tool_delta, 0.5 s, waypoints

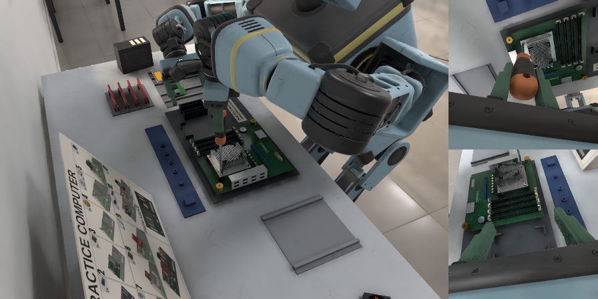R -106 601 904, 33 57 -75, -92 0 -40, 90. L -19 519 680, 0 100 1, 12 -1 99, 31. Base. Camera 732, -1 66 75, 100 2 0

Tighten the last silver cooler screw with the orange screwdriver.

R500500500 L501500503500500500469 B500500500
